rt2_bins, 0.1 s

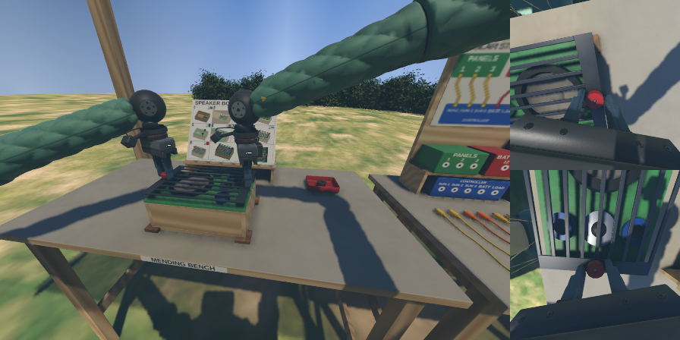R 614 66 147, 0 0 -100, 97 23 0, 36. L 636 339 147, 1 0 -100, 46 89 0, 36. Camera 152 11 397, 90 6 -42, 7 -100 0

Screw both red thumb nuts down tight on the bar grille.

0 128 128 128 128 128 169 171 128 128 128 128 128 168 171
